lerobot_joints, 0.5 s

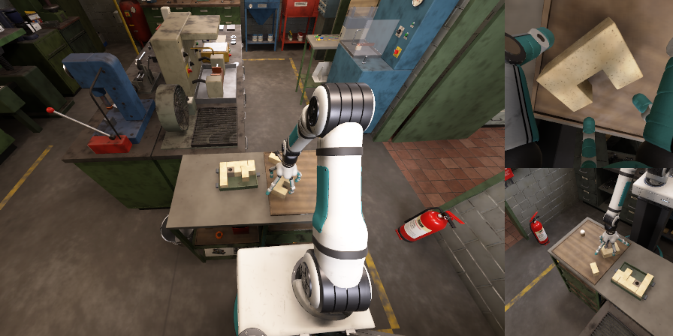R joints 2 40 112 0 28 122, 541 -19 77, 0 0 -100, -56 -83 0, 120, tips 0 -68 147, 112 -37 129, 40 55 146, -40 55 147, -113 -36 129. Torso joints 805. Base. Camera 17 182 893, 60 -4 -80, -7 -100 0
{"j1.pos": 2.4, "j2.pos": 39.8, "j3.pos": 112.3, "j4.pos": 0.4, "j5.pos": 28.0, "j6.pos": 121.6, "grip.pos": 76, "thumb_x.pos": 0.0, "thumb_y.pos": -67.9, "thumb_z.pos": 146.6, "index_x.pos": 112.4, "index_y.pos": -36.5, "index_z.pos": 129.3, "middle_x.pos": 39.8, "middle_y.pos": 54.8, "middle_z.pos": 146.5, "ring_x.pos": -39.8, "ring_y.pos": 55.1, "ring_z.pos": 146.8, "little_x.pos": -112.9, "little_y.pos": -36.2, "little_z.pos": 129.2, "t1.pos": 805.0, "forward.pos": 0.0, "left.pos": 0.0, "turn_left.pos": 0.0}

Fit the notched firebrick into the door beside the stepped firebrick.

{"j1.pos": 2.5, "j2.pos": 43.3, "j3.pos": 111.3, "j4.pos": 0.4, "j5.pos": 25.3, "j6.pos": 121.5, "grip.pos": 75, "thumb_x.pos": 0.0, "thumb_y.pos": -67.7, "thumb_z.pos": 146.7, "index_x.pos": 111.9, "index_y.pos": -36.8, "index_z.pos": 129.8, "middle_x.pos": 39.5, "middle_y.pos": 54.5, "middle_z.pos": 146.5, "ring_x.pos": -39.5, "ring_y.pos": 54.8, "ring_z.pos": 146.8, "little_x.pos": -112.2, "little_y.pos": -36.1, "little_z.pos": 129.4, "t1.pos": 805.0, "forward.pos": -0.1, "left.pos": 0.0, "turn_left.pos": 0.0}
